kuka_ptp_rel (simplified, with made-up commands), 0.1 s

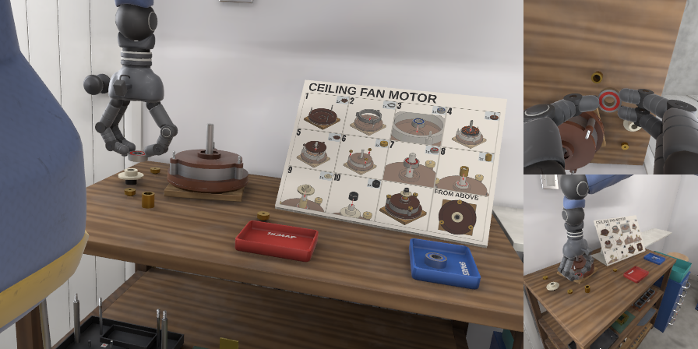R joints 107 10 -114 102 -67 12 88, 702 91 103, 0 -1 -100, -5 100 -1, 28, tips 0 -29 159, 15 21 160, -15 22 160. Torso joints 683. Base. Camera -189 -428 350, 93 26 -26, 29 -96 7

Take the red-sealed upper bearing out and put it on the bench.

PTP_REL {A1 -1.21, A2 -0.89, A3 0.05, A4 0.78, A5 0.24, A6 -1.52, A7 1.62}
GRIP(13.5)
